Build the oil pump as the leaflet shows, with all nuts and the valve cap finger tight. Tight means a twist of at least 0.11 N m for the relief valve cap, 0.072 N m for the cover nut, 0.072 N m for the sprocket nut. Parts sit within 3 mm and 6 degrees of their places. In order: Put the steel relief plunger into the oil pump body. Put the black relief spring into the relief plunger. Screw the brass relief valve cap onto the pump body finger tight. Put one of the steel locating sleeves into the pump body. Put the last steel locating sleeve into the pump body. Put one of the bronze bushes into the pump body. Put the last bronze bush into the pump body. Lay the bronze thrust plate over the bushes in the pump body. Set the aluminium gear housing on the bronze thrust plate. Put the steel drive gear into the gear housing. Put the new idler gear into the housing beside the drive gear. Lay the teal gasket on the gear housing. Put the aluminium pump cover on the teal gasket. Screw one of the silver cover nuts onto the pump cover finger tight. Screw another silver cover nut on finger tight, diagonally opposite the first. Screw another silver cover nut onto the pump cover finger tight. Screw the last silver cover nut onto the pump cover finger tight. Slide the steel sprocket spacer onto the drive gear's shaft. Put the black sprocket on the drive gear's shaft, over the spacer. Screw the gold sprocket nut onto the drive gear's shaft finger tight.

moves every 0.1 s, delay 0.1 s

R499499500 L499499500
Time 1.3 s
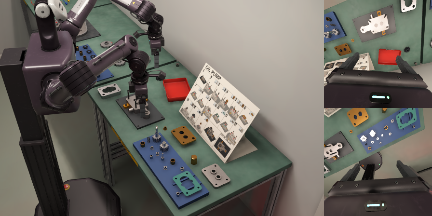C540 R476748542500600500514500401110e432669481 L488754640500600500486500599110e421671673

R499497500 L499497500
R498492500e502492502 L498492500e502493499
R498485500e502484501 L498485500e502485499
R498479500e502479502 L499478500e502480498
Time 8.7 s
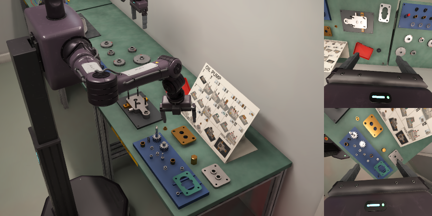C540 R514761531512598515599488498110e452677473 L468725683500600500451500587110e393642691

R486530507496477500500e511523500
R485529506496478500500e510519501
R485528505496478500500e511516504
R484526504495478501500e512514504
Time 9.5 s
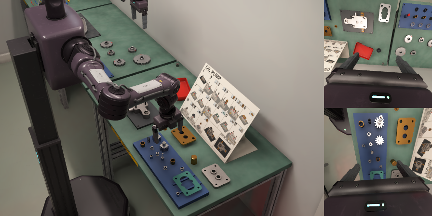C540 R503784535503600507582493557110e458689475 L468724683500600500451500587110e393642691

R489513501496485501500e510507505
R491510500497487501500e508506504
R492508500497489501500e506505504
R493506499498492500500e506504503
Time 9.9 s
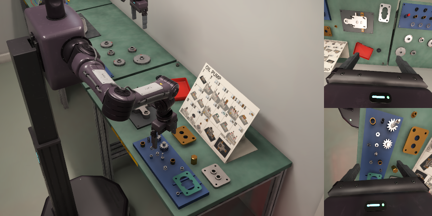C540 R499790535500600502565499576110e462692477 L468725683500600500451500587110e393642691

R495504500499494500500e505503502
R496502500499496500500e504503503
Re503503502
hold
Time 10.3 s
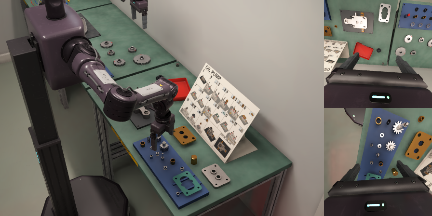C540 R498791535500600500560500580110e463692477 L468725683500600500451500587110e393642691

hold
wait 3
R497499501
hold
R498499500
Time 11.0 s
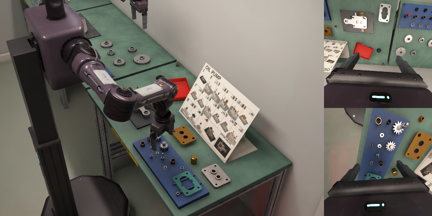C540 R498791535500600500560500580110e463692477 L468725683500600500451500587110e393642691

hold
hold
R499504500500500500477
R499510501499500499460
R498517501499500499460
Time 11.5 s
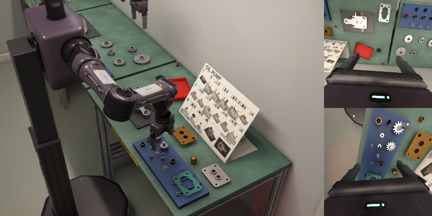C540 R498793535500600500560500580110e463693478 L468725683500600500451500587110e393642691

R499522500500500500460
R499523500501500500460
R499521500500500500460
R498514501500500499460
